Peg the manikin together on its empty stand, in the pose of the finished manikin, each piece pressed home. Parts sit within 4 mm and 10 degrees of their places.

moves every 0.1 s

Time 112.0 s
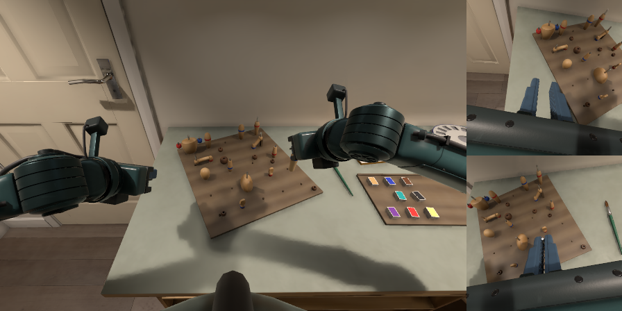C541 R535576343486571569598500519004e610558282 L449583332513567573598500482018e371557267 E500541

R513498481
R512498482499501500500
R511498483
R510499484500501499500
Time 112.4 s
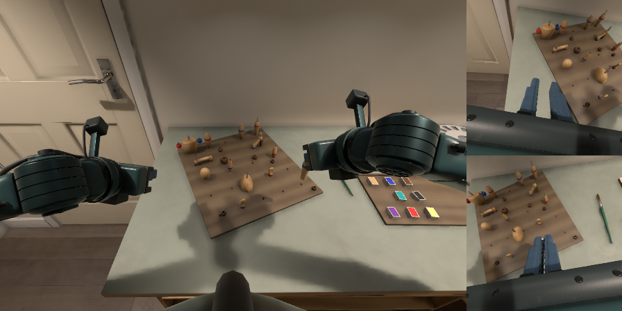C541 R539575335487571569598501518004e615556275 L449583332513567573598500482018e371557267 E500541

R511499484500502500500
R511500485
R508500490
hold
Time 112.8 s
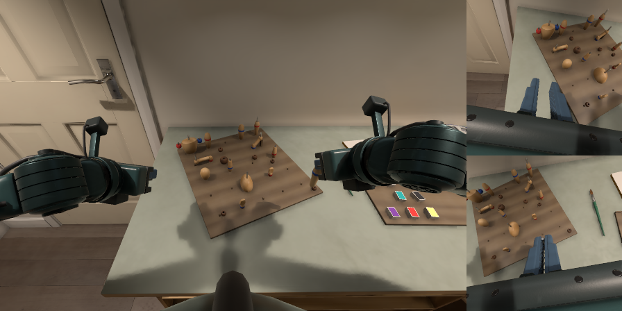C541 R543575330488571569599501517004e619554270 L449582332513567573598500482018e371557267 E500541

hold
hold
B500499500
B500496500
B500492500
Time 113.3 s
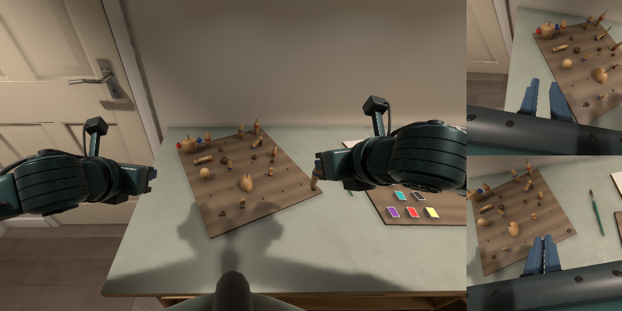C541 R543575330488571569599501517004e619554269 L449583332513567573598500482018e371557267 E500541

B501488500
B501484500
B501480500
B501476499
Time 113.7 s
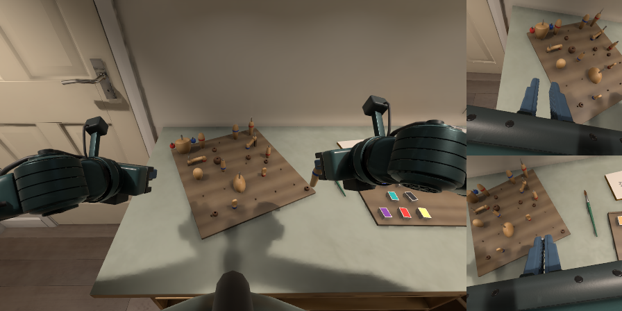C541 R543575330488571569599501517004e620554269 L449583332513567573598500482018e372557267 E500541

B502473499
B502470500
B502468500
B502466499
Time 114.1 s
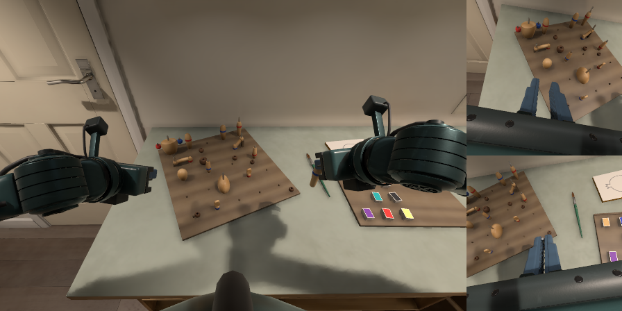C541 R543575330488571569599501517004e619554269 L449583332513567573598500482018e371557267 E500541

B502464499
B502462500
B502461500
B502460499
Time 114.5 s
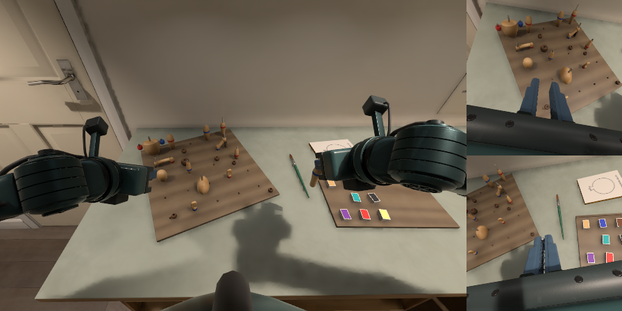C541 R543575330488571569599501517004e619554270 L449583332513567573598500482018e371557267 E500541

B502460499
B502461500
B502462500
B502463499
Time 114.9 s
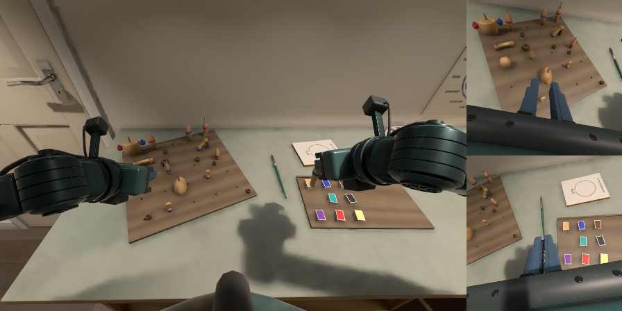C541 R543575330488571569599501517004e619554269 L449583332513567573598500482018e371557267 E500541

B502465499
B502467500
B502469500
B502472500
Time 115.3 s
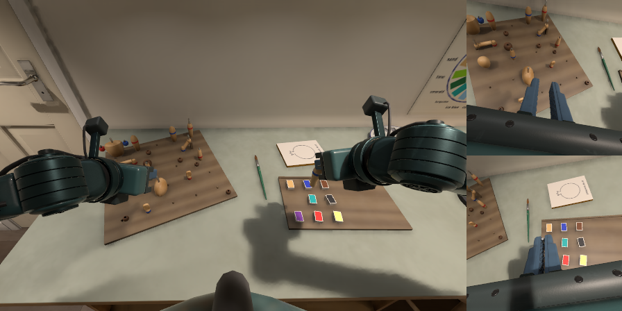C541 R543575330488571569599501517004e619554269 L449583332513567573598500482018e371557267 E500541

B501475499
B501479499
B501482500
B501486500
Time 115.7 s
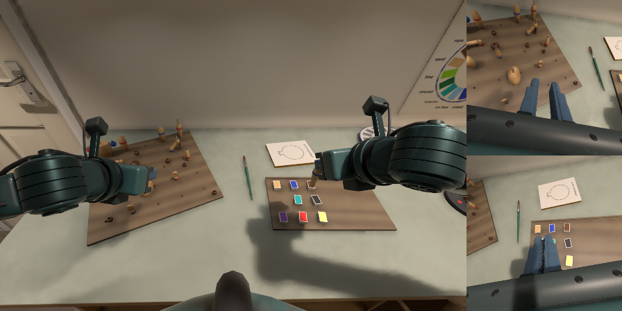C541 R543575330488571569599501517004e619554270 L449582332513567573598500482018e371557267 E500541

B501491500
B500495500
hold
hold
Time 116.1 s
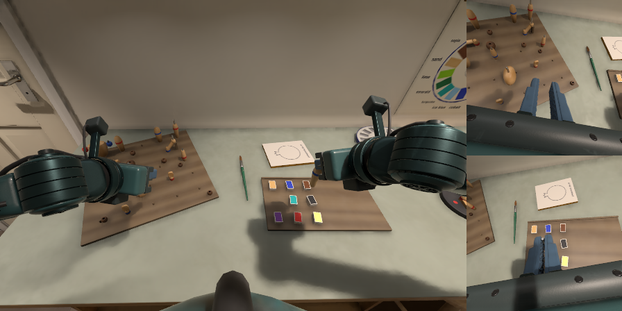C541 R543575330488571569599501517004e619554269 L449583332513567573598500482018e371557267 E500541

hold
hold
L499501509
L499501518500499500500
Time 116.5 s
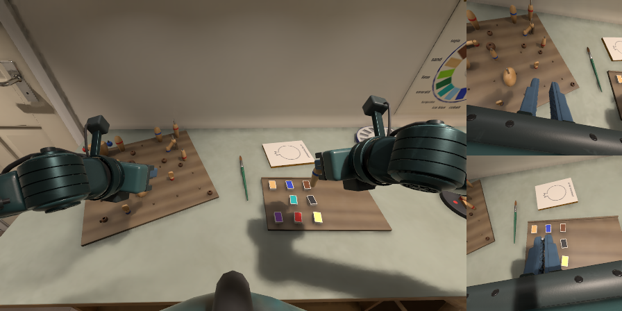C541 R543575330488571569599501517004e619554270 L449583333513567573598500482018e371557267 E500541

L498502523500498500500
L498503524
L497504524501499500500
L498505525501498500500
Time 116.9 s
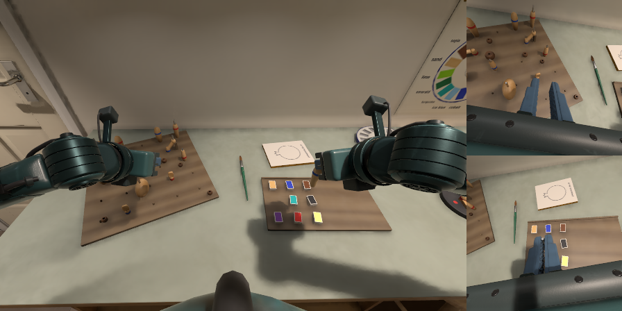C541 R543575330488571569599501517004e619554270 L448584345511567574599500485018e374559271 E500541

L498505526
L498504529500498500500
L496505533501498500500
L495505536501498500500
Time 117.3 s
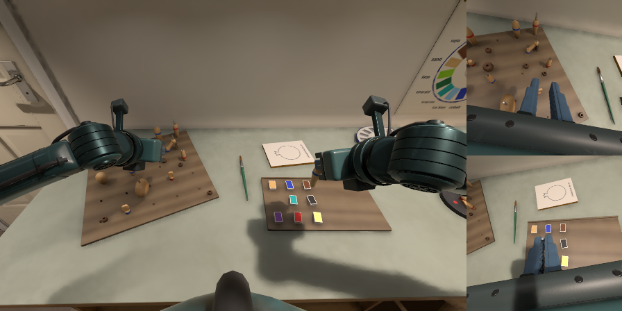C541 R543575330488571569599501517004e619554270 L447586358509566574599500488018e378561276 E500541

L495505536501498500500e511501514
L496503536501498500500e512500515
L495503537501497500500e513501516
L495503538
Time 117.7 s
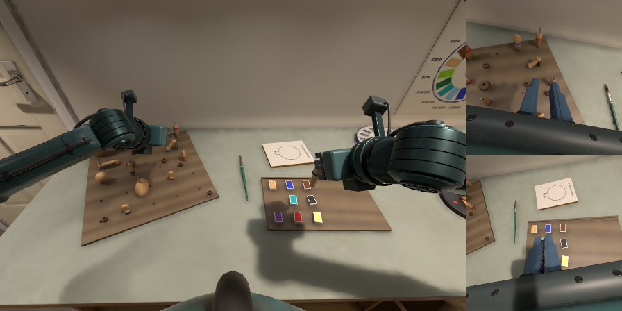C541 R543575330488571569599501517004e619554270 L445588373506566575600500491018e383561283 E500541

L495504537501498500500
L495504537501497500500
L495505536501497500500
L495505536501498500500
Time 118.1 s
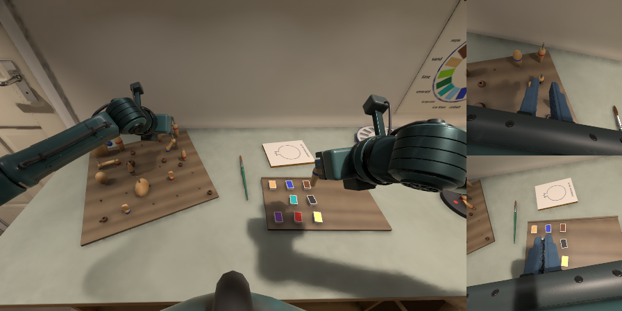C541 R543575330488571569599501517004e619554270 L443590387504565576600500494018e390562289 E500541

L496505535501498500500
L498504533501498500500
L499506532500498500500
L498507531500498499500e523495515
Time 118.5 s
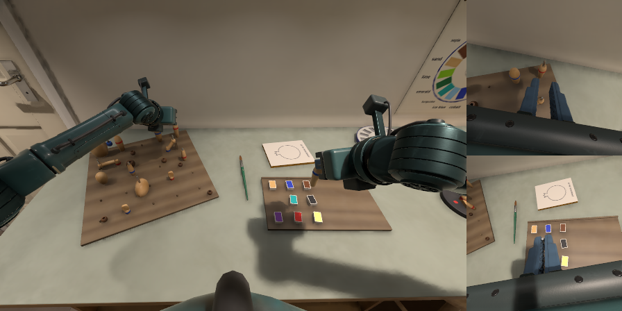C541 R543575330488571569599501517004e619554270 L442592403502565576600500497018e400562296 E500541

L498510528e522496514
L499511525501499500500e522498512
L500514522
L500515519
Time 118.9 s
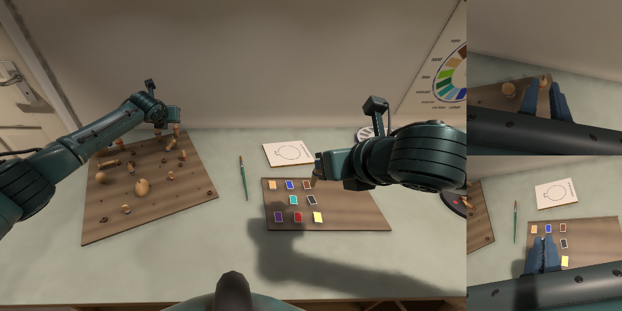C541 R543575330488571569599501517004e619554269 L442598413501565576600500499018e409562301 E500541

L499517516
L499515514
L499509509
hold
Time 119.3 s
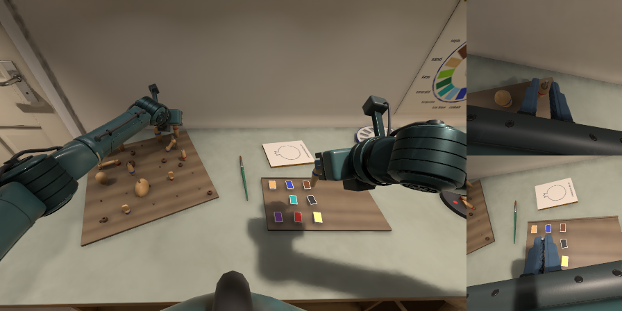C541 R543575330488571569599501517004e619554269 L441603418501565576600500499018e417562304 E500541

L500500500
hold
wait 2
L501500501
L502501502
